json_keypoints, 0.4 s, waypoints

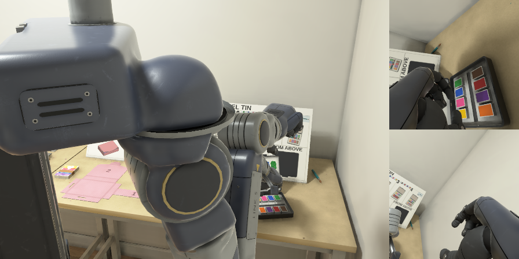R 407 30 397, 51 34 -79, 66 44 61, 25, tips 15 19 125, 15 75 125, 6 43 74, -10 40 66, -22 39 59. L 560 278 63, -3 39 -92, -100 -7 0, 9, tips 18 -30 107, 18 -64 108, 6 -43 74, -10 -40 66, -22 -39 60. Base. Camera -23 -524 695, 35 86 -37, 92 -38 -2
{"right": {"points": [345.5, -10.7, 491.9, 391.6, 19.8, 383.0, 421.4, 39.9, 410.6], "thumb": [15.2, 18.6, 124.9], "index": [15.2, 74.5, 125.4], "middle": [6.3, 43.3, 74.2], "ring": [-9.8, 40.4, 66.3], "little": [-21.6, 38.6, 59.1]}, "left": {"points": [563.5, 231.3, 173.5, 545.5, 277.3, 63.1, 574.6, 279.3, 63.1], "thumb": [17.5, -29.5, 106.7], "index": [17.9, -64.0, 108.2], "middle": [6.2, -43.3, 73.9], "ring": [-9.8, -40.2, 66.4], "little": [-21.6, -38.9, 60.1]}, "base": [0.0, 0.0, 0.000]}

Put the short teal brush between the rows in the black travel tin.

{"right": {"points": [345.2, -10.5, 491.8, 391.3, 20.0, 383.0, 421.0, 40.1, 410.6], "thumb": [15.5, 18.2, 124.8], "index": [15.2, 74.3, 125.4], "middle": [6.2, 44.0, 73.9], "ring": [-9.8, 40.5, 66.4], "little": [-21.1, 38.2, 58.8]}, "left": {"points": [574.7, 215.7, 177.0, 557.6, 261.0, 66.2, 586.8, 262.7, 66.3], "thumb": [18.1, -29.8, 106.8], "index": [17.9, -64.1, 108.2], "middle": [6.1, -43.3, 74.0], "ring": [-9.8, -40.3, 66.5], "little": [-21.4, -38.9, 60.2]}}
